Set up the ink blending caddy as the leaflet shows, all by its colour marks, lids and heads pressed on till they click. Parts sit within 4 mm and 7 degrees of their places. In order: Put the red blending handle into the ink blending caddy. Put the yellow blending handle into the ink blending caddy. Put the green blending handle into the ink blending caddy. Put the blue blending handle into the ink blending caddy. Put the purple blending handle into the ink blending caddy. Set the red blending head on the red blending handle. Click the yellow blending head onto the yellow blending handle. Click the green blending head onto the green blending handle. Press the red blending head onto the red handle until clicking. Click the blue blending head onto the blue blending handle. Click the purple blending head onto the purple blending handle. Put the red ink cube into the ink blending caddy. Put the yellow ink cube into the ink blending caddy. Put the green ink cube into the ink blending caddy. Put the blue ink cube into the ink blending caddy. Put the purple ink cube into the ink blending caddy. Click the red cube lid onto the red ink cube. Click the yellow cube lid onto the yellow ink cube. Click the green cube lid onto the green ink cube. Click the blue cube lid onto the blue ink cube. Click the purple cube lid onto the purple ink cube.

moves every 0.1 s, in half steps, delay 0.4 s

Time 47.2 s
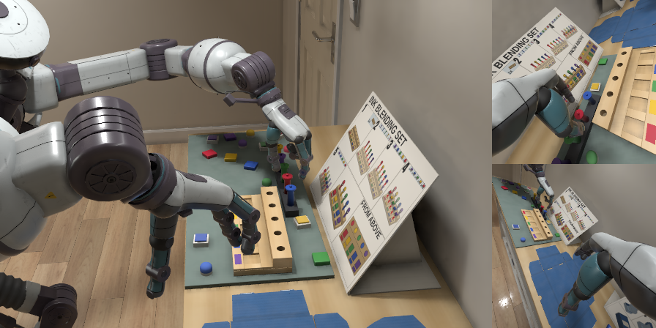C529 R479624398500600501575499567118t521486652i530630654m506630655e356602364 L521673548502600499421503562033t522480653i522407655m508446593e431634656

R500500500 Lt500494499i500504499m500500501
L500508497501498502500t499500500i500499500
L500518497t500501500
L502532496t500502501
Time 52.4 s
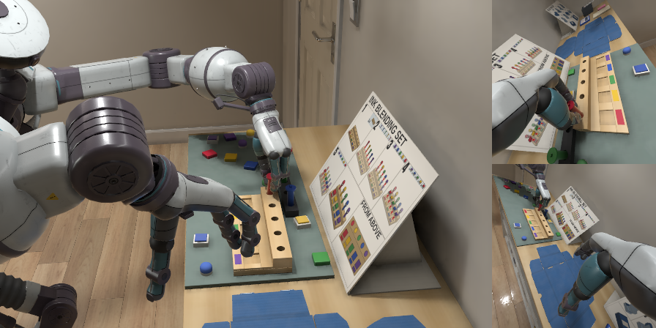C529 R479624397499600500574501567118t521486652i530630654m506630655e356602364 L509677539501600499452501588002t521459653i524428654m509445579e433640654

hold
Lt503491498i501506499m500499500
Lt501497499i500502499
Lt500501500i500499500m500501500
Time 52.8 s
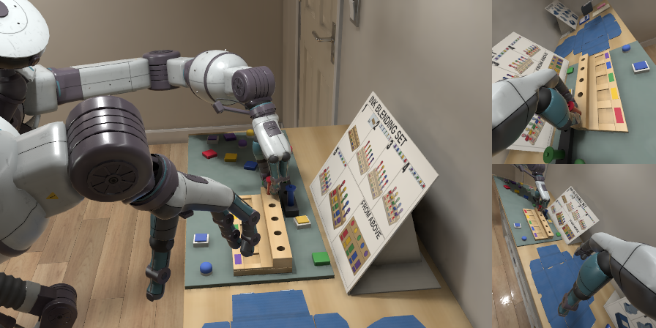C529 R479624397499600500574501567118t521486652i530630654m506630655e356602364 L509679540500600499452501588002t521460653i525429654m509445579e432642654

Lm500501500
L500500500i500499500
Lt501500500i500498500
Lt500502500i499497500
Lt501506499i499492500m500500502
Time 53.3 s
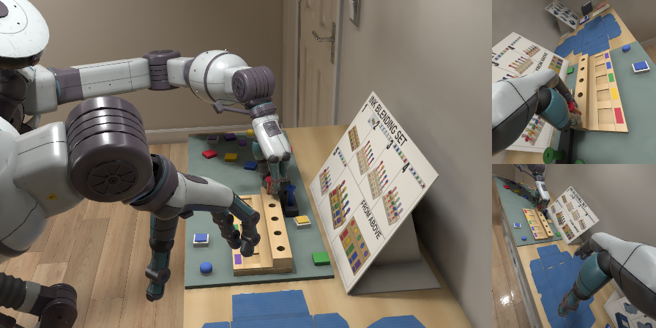C529 R479624397499600500574501567118t521486652i530630654m506630655e356602364 L509679539501600499452501588005t521462653i524428654m509445579e432642654

Lt501510500i499489501m500501505
Li498488501m500500510
Lm500500510
Li499496500m500500504
Lm500500503
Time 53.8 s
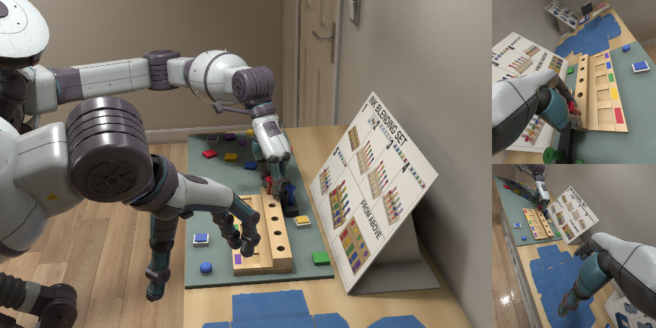C529 R479624397499600500574501567118t521486652i530630654m506630655e356602364 L509679539501600499452501588012t521466653i524422654m509446580e432642654

Lm500500503
L500498500
L500488500e498484504
L500472500e500476503
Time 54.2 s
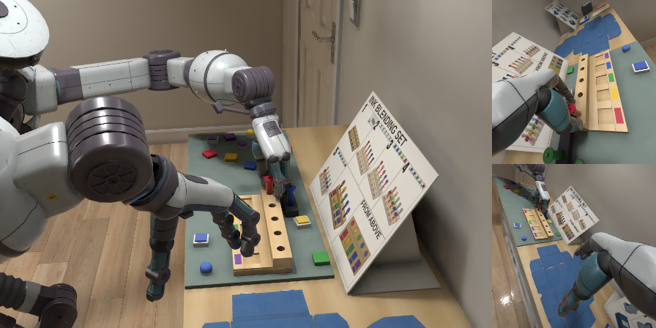C529 R479624397499600500574501567118t521486652i530630654m506630655e356602364 L509679539501600499452501588023t521473653i522412655m509446589e432642654

L500450500
L500440503500498500500
L503440526500494500500
L508454553500490500500
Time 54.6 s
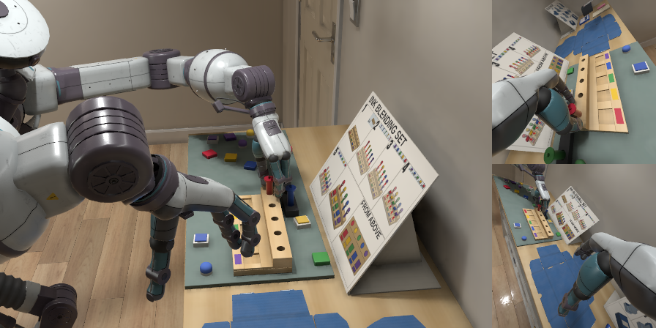C529 R479624397499600500574501567118t521486652i530630654m506630655e356602364 L509678539501600499452501588023t521473653i522411655m509446592e432641654

L513470588500482500500e463484546
L517484608500474500500e449486561
L519494620500470500500e443492563
L519500620500470500500e442498562
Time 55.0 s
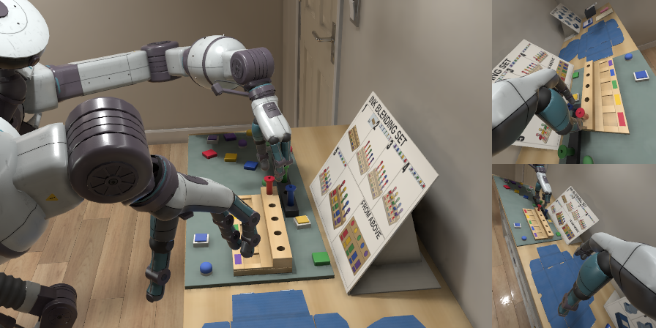C529 R479624397499600500574500567118t521486652i530630654m506630655e356602364 L510666544501600499449501586023t522473653i522411655m509446592e431634657

Re498496501 L518506618500470500500e443500556
L517514614500470500500e446504551
L516518597502476499500e454504539
L512526576502482499500
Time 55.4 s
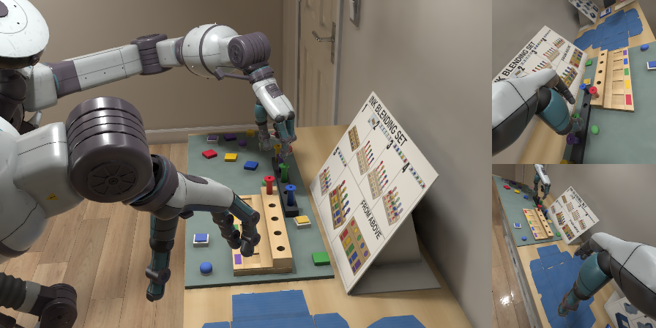C529 R479624397499600500574500567118t521486652i530630654m506630655e356602364 L513664564501600499436502577023t522473653i522411655m509446592e423633666

L509526548502490499500
L505526527
L502518509
L500514503
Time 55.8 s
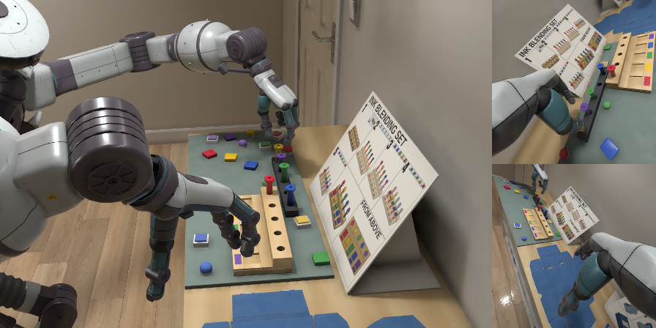C529 R479624398499600500574500567118t521486652i530630654m506630655e356601364 L516667585502600499423502564023t522473653i522411655m509446592e413633676

hold
L500504500
hold
hold
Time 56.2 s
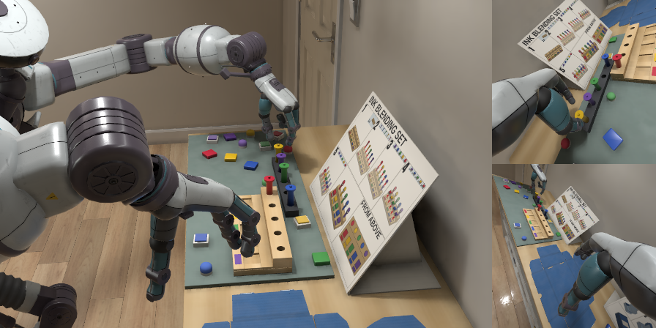C529 R479624397499600500574501567118t521486652i530630654m506630655e356601364 L517671590502600499421502561023t522473653i522411655m509446592e409636678

hold
L500510503
L500522503498498501500
L500536503
L501540502t500498500i500503500
L500538500t500494500i501506500e497510503
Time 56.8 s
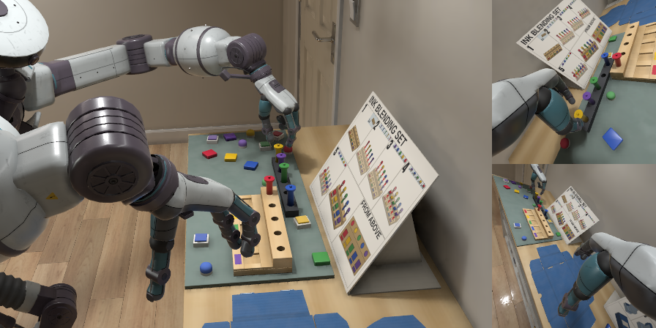C529 R479624397499600500574501567118t521486652i530630654m506630655e356601364 L517672590502600499421502561023t522473653i522411655m509446592e409636678

L500528500i501506500
L498518501t500495500i501506500
L500512500t500496500i501505500
Lt500496500i500503500
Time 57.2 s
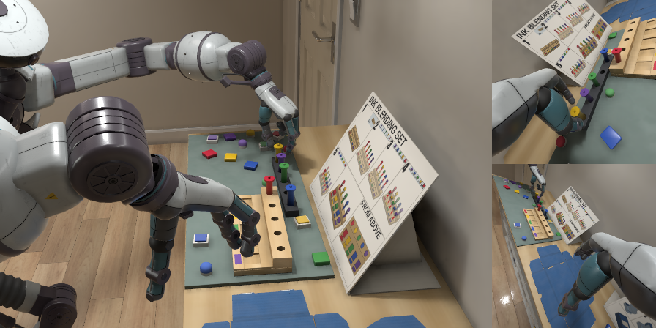C529 R479624397499600500574501567118t521486652i530630654m506630655e356601364 L517678590501600499420502560023t522472653i522412655m509446592e409639678

Lt500498499i500503499
L500500500t500494498i501507498m500500498
Lt499498500i500503500m500500501
Lt499498501i500501501
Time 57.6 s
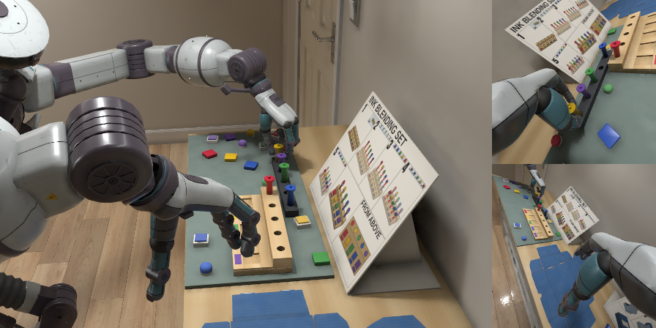C529 R479624397499600500574501567118t521486652i530630654m506630655e356601364 L517682590502600499420502560012t522466653i523420655m509446592e408640679

Lt500499501i500501501
Lt500496500i500504500
Lt500495500i500505500
Lt500499500i500501500
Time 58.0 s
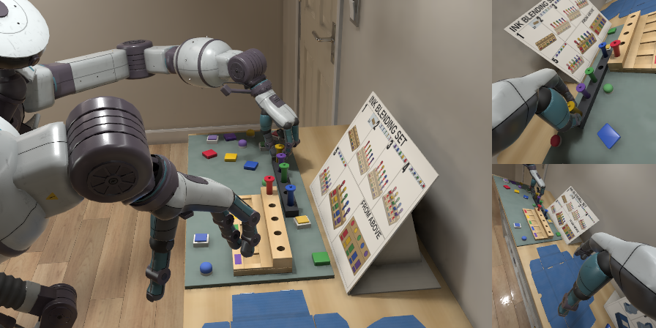C529 R479624397499600500574501567118t521486652i530630654m506630655e356601364 L517682590502600499420502560005t522461652i524425654m509446592e408641679

Lt501495498i501505498m500500498
Lt501491497i501509497m500501496
Lt501488496i502511496
Lt501489497m500500496
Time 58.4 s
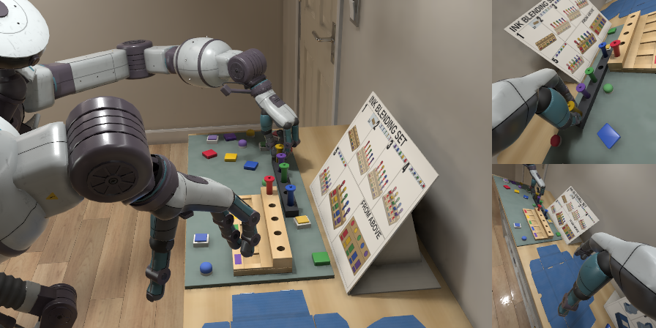C529 R479624397499600500574501567118t521486652i530630654m506630655e356601364 L517682590502600499420502560003t521460653i524426655m509446593e408641679

L500494500t501489497m500500496
L500486500i502511497m500500496
L500468500m500500496
L500448500
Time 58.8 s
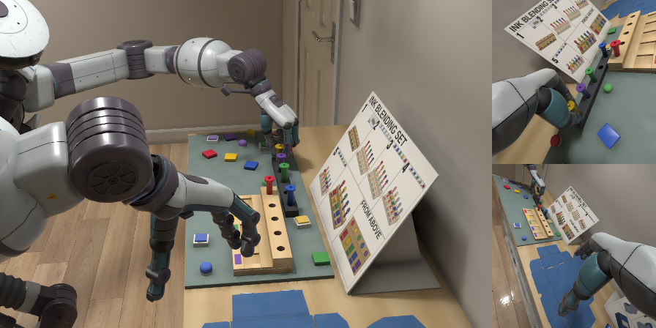C529 R479624397499600500574501567118t521486652i530630654m506630655e356601364 L517682590502600499420502560001t521459653i524427655m509447590e408641679

L499428490t502489497m500500496
L497416471e520456486
L493414445m500499497
L492424418
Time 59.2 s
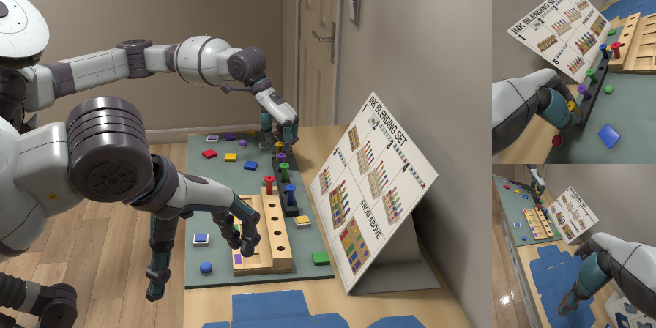C529 R479624397499600500574501567118t521486652i530630654m506630655e356601364 L517680590502600499420502560001t521459653i525428655m509447585e408640679

L488446398
L489460387m500498498e553468451
L486474384e551472449
L486484381e553476442
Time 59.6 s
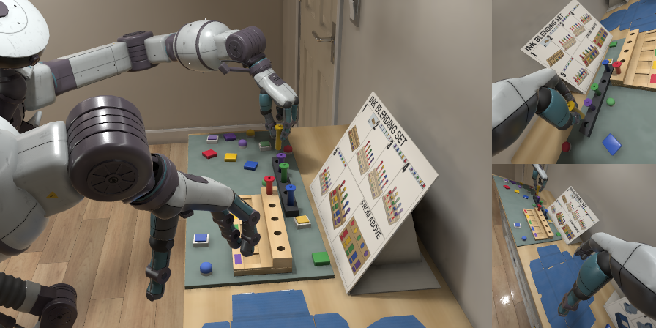C529 R479624397499600500574501567118t521486652i530630654m506630655e356601364 L516664586502600499420502560001t521459653i525428655m509446581e412632676

L486494381e552486441
L486498381e553484435
L486516384e551496434
L489532390e549506433
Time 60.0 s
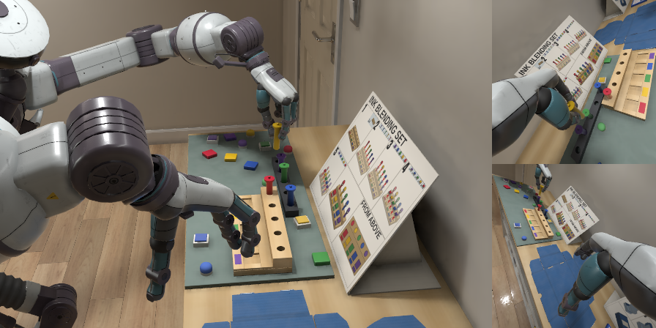C529 R479624397499600500574501567118t521486652i530630654m506630655e356601364 L514655564502600499420502560002t521459653i525428655m509444579e422626667

L490550410e537518448
L493560438e526526463
L496554467e513526481
L498542486e505522493
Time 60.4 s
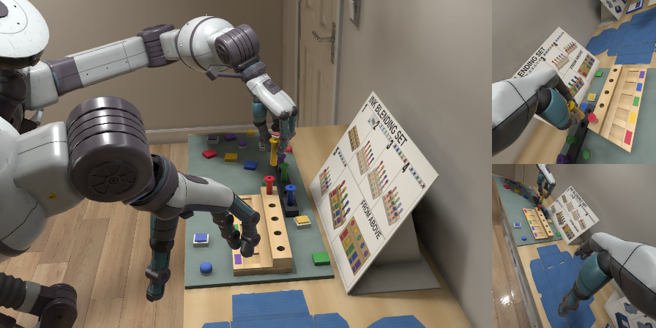C529 R479624397499600500574501567118t521486652i530630654m506630655e356601364 L511655540502600499420502560002t521459653i525428655m509444578e432623654

L499530496
L500518500
L500510500
hold
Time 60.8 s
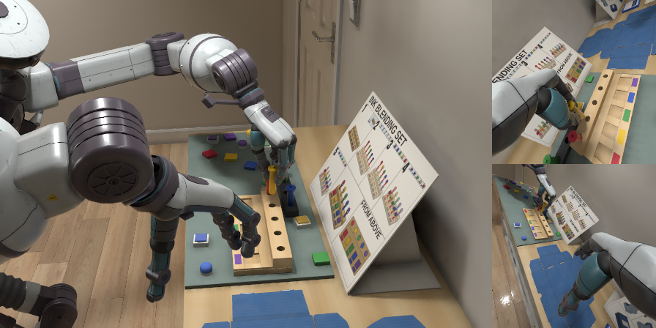C529 R479624397499600500574501567118t521486652i530630654m506630655e356601364 L510665526502600499420502560002t521459653i525428655m509444578e438627646

hold
L500500500
hold
L500502500
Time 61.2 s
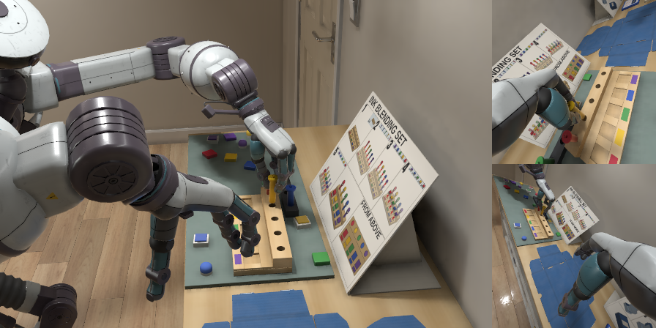C529 R479624397499600500574501567118t521486652i530630654m506630655e356601364 L510670526502600499420502560002t521459653i525428655m509444578e438630646

L501510504498502501500
L502520506496502501500t503489497
L502528506
L501530502
L500526500498500501500
L499524498
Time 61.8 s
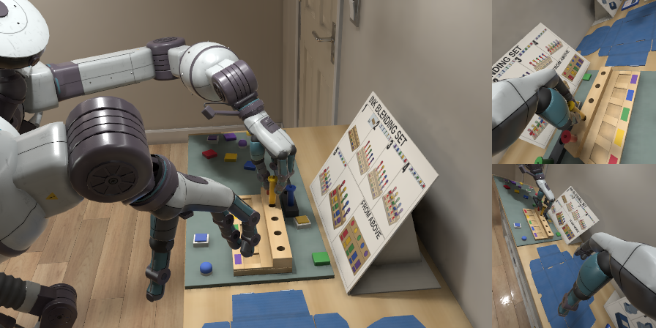C529 R479624397499600500574501567118t521486652i530630654m506630655e356601364 L510671526502600498421502561002t521459653i525428655m509444578e438630646

L500518500
L500512500
hold
hold
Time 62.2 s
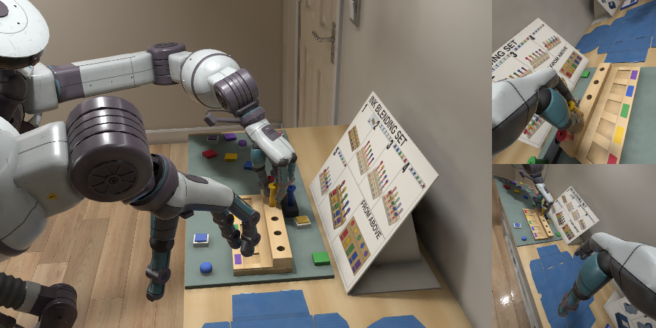C529 R479624397499600500574501567118t521486652i530630654m506630655e356601364 L510676526501600496421503561002t522459653i525428655m509444578e438635647

hold
Lt502491498i501508498
Lt500497499i500503499
Lt500501500i500499500
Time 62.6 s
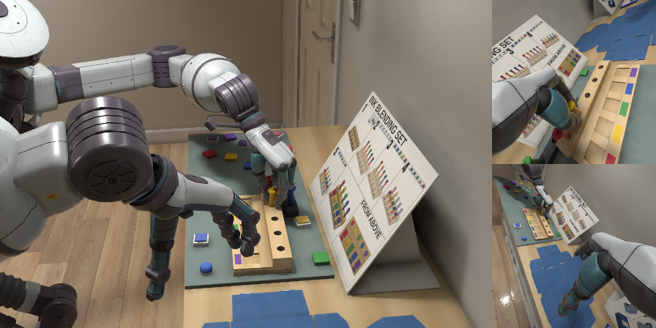C529 R479624397499600500574501567118t521486652i530630654m506630655e356601364 L510679526501600496421503561002t522459653i525428655m509444578e437637647

hold
Li500499500
Lt500501500i500499500
Lt500503500i499497500
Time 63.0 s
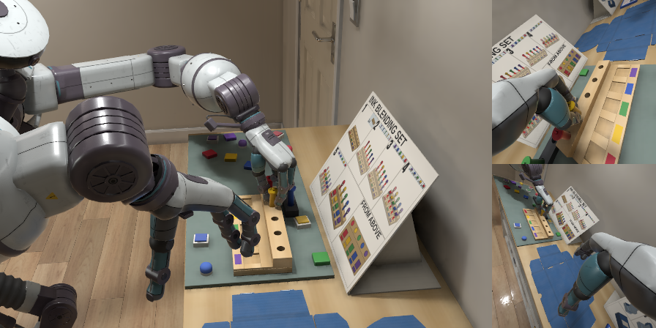C529 R479624397499600500574501567118t521486652i530630654m506630655e356601364 L510679526501600496421503561003t522459653i525428655m509444578e437636647

Lt500507500i499492500m500501504
Lt500510500i499489500
Lt500510500i499489500m500501509
Lt500506500i499493500
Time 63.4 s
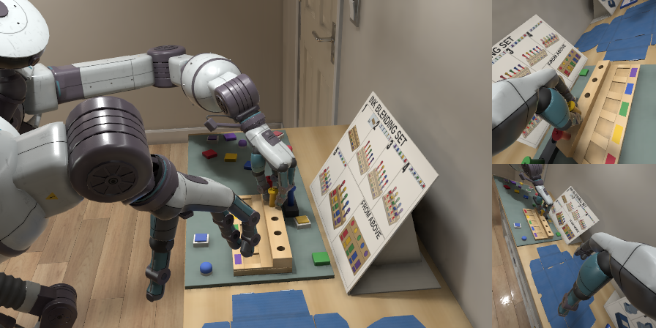C529 R479624397499600500574501567118t521486652i530630654m506630655e356601364 L510679526501600496421503561005t522461653i525426655m509444578e437637647

Lt500502500m500500507
Li499499500m500500505
Lm500500504
L500498500
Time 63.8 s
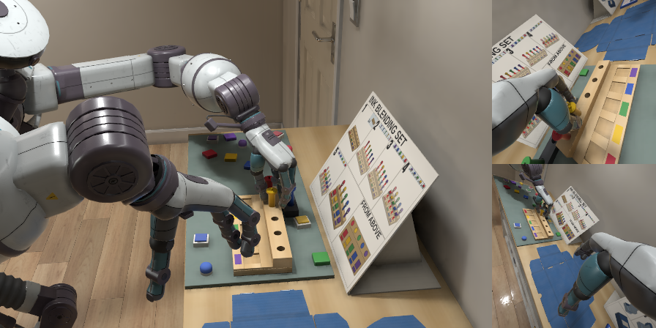C529 R479624397499600500574501567118t521486652i530630654m506630655e356601364 L510679526501600496421503561020t522471653i523415655m509445584e437637647

L500488500e500486500
L500472500e502478499
L500452500e502470499
L501440504e500468500
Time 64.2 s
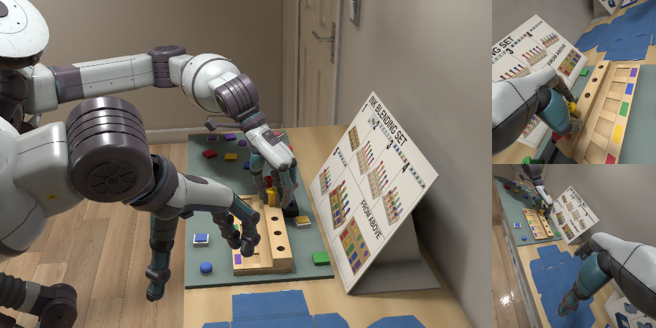C529 R479624397499600500574501567118t521486652i530630654m506630655e356601364 L510679526501600496421503561024t522473653i522412655m509445592e437637647

L506438523
L513448549502500499500
L520472583
L525488604503500500500e461500556
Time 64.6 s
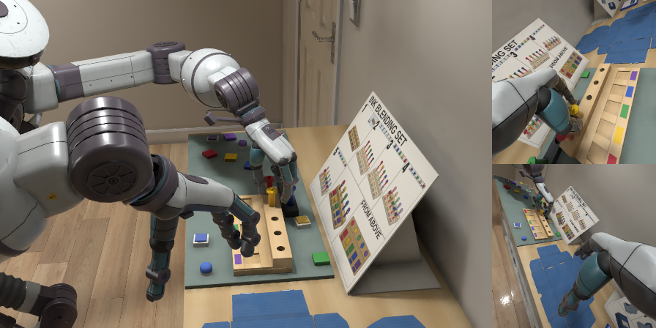C529 R479624397499600500574501567118t521486652i530630654m506630655e356601364 L510674526501600496421503561024t522473653i522412655m509445592e438633647

L528504615503500500500e458504556
L527512610e457506554
L523518590502500499500
L517528570
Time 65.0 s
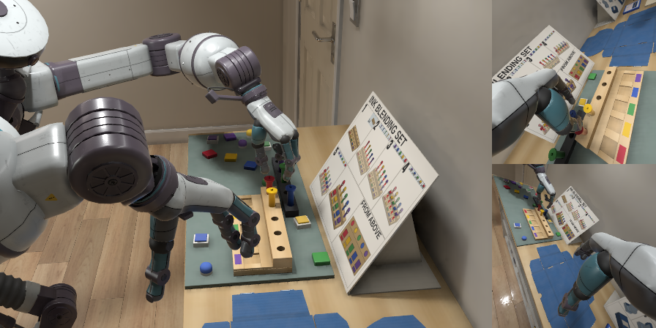C529 R479624397499600500574500567118t521486652i530630654m506630655e356601364 L512664535502600497421503561024t522473653i522412655m509445592e434629652

L511528541503500500500
L506526523
L502520506
L501514502
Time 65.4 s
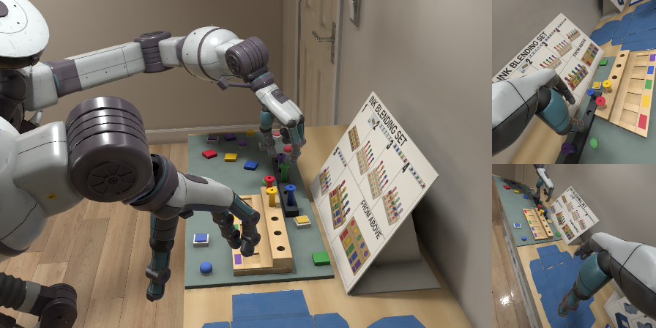C529 R479624397499600500574500567118t521486652i530630654m506630655e356601364 L517666557502600498421502561024t522473653i522412655m509445592e426630663

L500508500
hold
hold
hold
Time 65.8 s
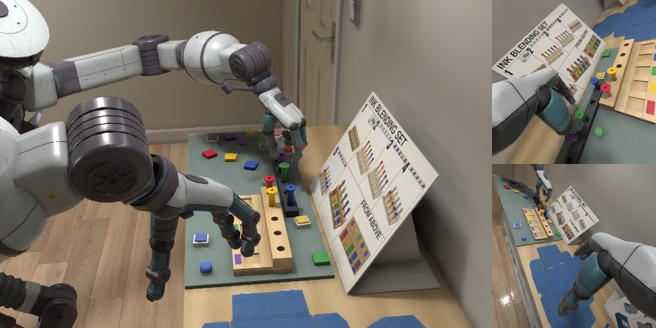C529 R479624397499600500574501567118t521486652i530630654m506630655e356601364 L519671562502600499421502561024t522473653i522412655m509445592e424633665

L500510500
L500522500
L500536500
L500540500t500498500i501503500
L500536500t500495500i501506500e495512504
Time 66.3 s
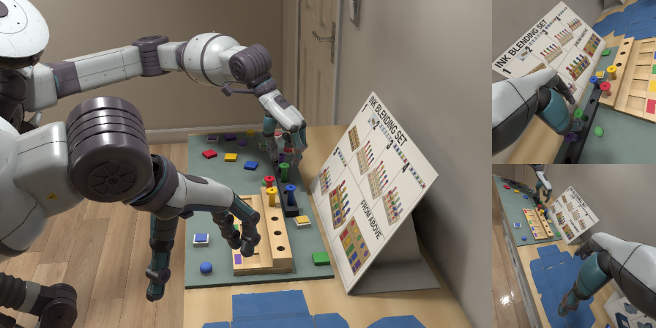C529 R479624397499600500574501567118t521486652i530630654m506630655e356601364 L519672563502600499421502561024t522473653i522412655m509445592e424634665

L500528500i501506500
L500516500t499496500i500506500
L500514500t500496500i500504500
Lt500496500
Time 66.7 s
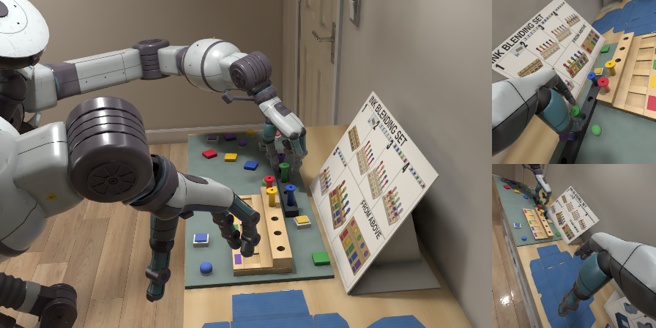C529 R479624397499600500574501567118t521486652i530630654m506630655e356601364 L519678563501600499421501561023t522473653i522412655m509445592e423637665

L500502500t500496500
Lt500498499i501505499
Lt500499500i500502500
Lt500497500i501505500
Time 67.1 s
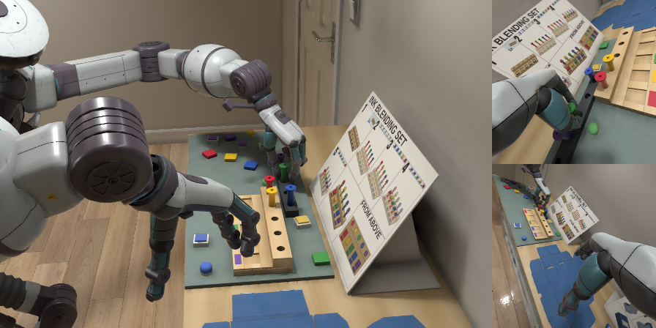C529 R479624397499600500574501567118t521486652i530630654m506630655e356601364 L519682562502600499421502561014t521467653i523420655m509445592e423638665

Li500504500
Lt500496500i501505500
Lt499496500i500505500
L500498500t500499499i500502499
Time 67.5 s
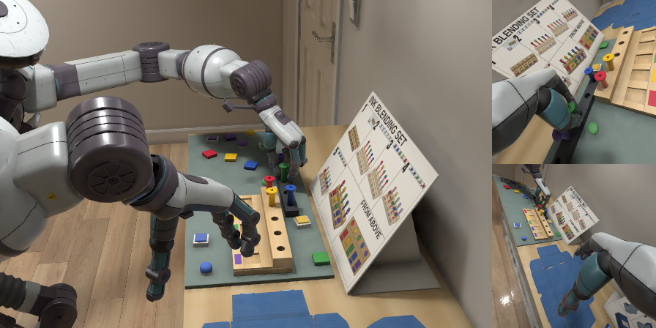C529 R479624397499600500574501567118t521486652i530630654m506630655e356601364 L519682562502600499421502561008t522463653i524423655m509445593e423639665

L500490500t501495499i501506498m500501498
L500480500t501490497i501509496m500501496
L499460498t501489497i501510497
L498444494t501488497i502510497m500500496
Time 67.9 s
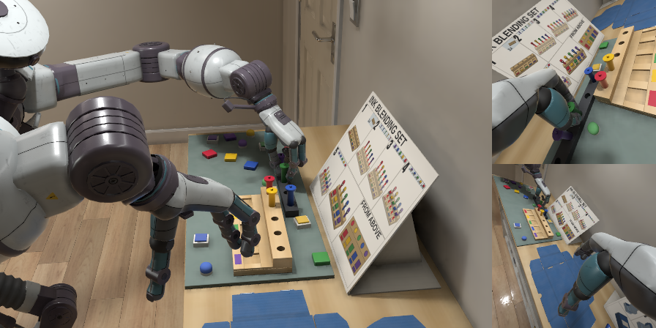C529 R479624397499600500574501567118t521486652i530630654m506630655e356601364 L519682562502600499421502561004t521461653i524427655m509445593e423639665

L496422477m500500496e514458486
L493412454m500500496e522450476
L488416427i501511496m500500496e532448463
L485436408502500499500e538458452
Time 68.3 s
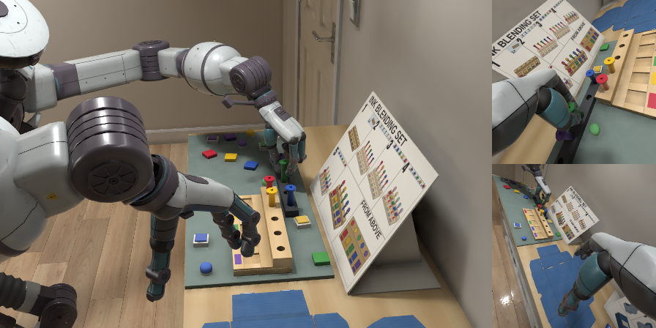C529 R479624397499600500574501567118t521486652i530630654m506630655e356601364 L519678562502600499421502561002t521460653i524429654m509446589e423637665

L482456395m500500496e545464439
L482472388e544472437
L480486386499500498500
L482500385t502489497m500499498
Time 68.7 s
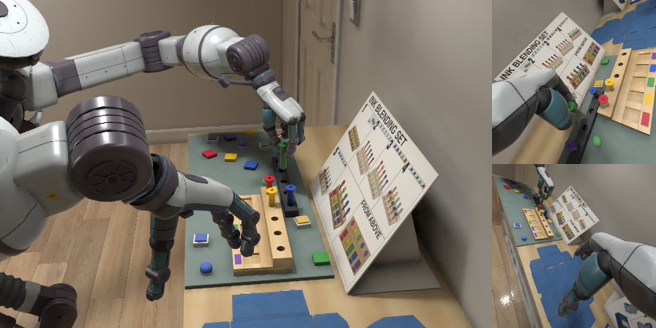C529 R479624397499600500574501567118t521486652i530630654m506630655e356601364 L517662555502600499421502561001t521459653i524428655m509446584e427628661

L481518390
L485534401e537504432
L488550432
L493554464
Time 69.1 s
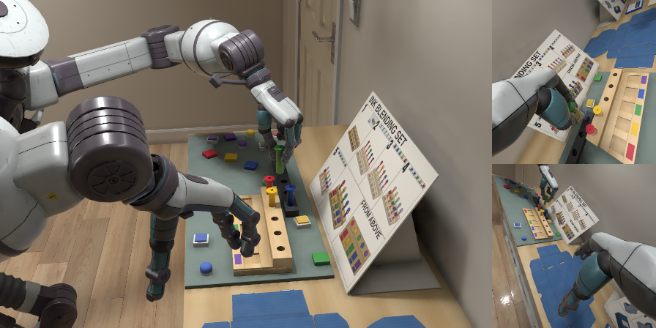C529 R479624397499600500574501567118t521486652i530630654m506630655e356601364 L514656533503600500421502561001t521459653i524428654m509446580e436622648

L497548490
L500534500
L501522502
L500516500
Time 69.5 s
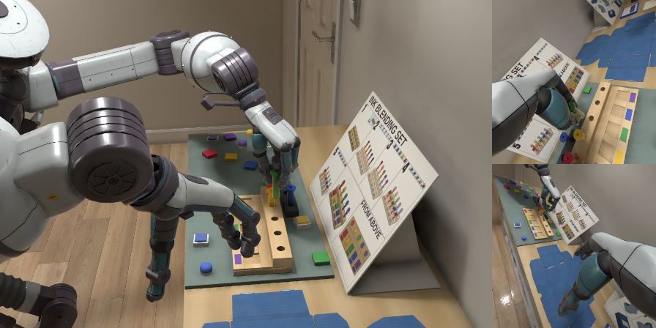C529 R479624397499600500574501567118t521486652i530630654m506630655e356601364 L511661513503600500421502561002t521459653i524428654m509445579e444623635

hold
L500502500
hold
hold
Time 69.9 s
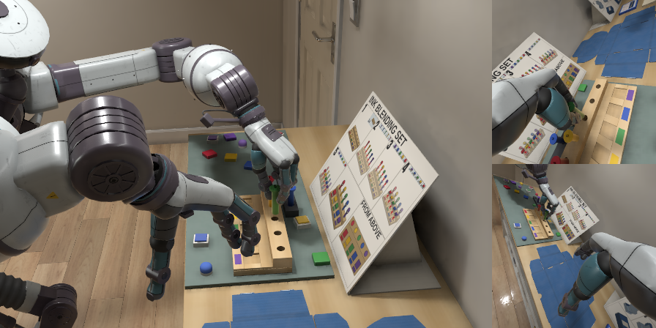C529 R479624398499600500574501567118t521486652i530630654m506630655e356601364 L510669512503600499421503561002t521459653i524429654m509445579e444628635

L501510502
L500520503
L500530503501500502500e498510504
L500530503e500508500
L500528500e500510500
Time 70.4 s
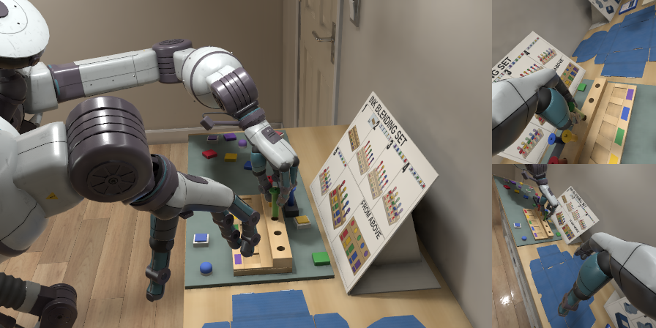C529 R479624397499600500574501567118t521486652i530630654m506630655e356601364 L510670512503600499421503561002t521459653i524429654m509445579e444629635

L500526500e500514500
L500518500e500510500
L501512502e500508500
L500506500e500504500
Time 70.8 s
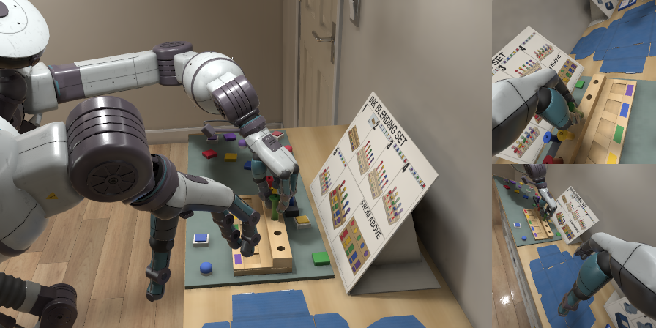C529 R479624397499600500574501567118t521486652i530630654m506630655e356601364 L510675512503600500421502561002t521459653i524429654m509445579e444630635

Le500502500
L500502500
hold
hold
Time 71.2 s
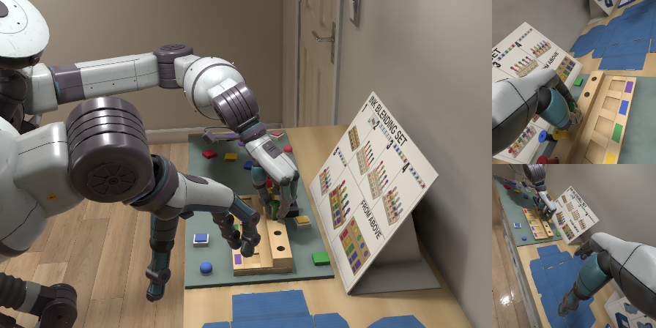C529 R479624397499600500574501567118t521486652i530630654m506630655e356601364 L510679512502600500421502561002t522459653i524429654m509445579e444633635

Lt501494499i501505499
Lt499500500i500501500
Lt500501500i500499500
hold
Lt501501500i500499500
Li500499500
Lt500505500i499495500m500500501
